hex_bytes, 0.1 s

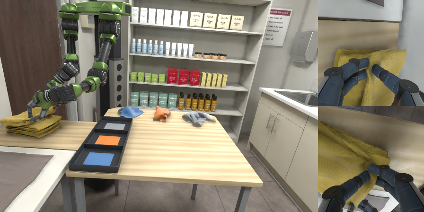R -578 417 1015, -3 94 -34, 96 12 25, 0, tips 0 -8 144, 12 4 146, -12 10 145. L -601 418 863, -57 82 1, -81 -57 13, 2, tips 0 9 145, 12 -10 147, -12 -11 146. Base. Camera 534, 3 34 94, 100 -8 0

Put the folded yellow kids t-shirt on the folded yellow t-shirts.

80382082D7F27FB806FFF8008008008008008008008008008047D0815800800800FFF800800800800800800800800800800800800
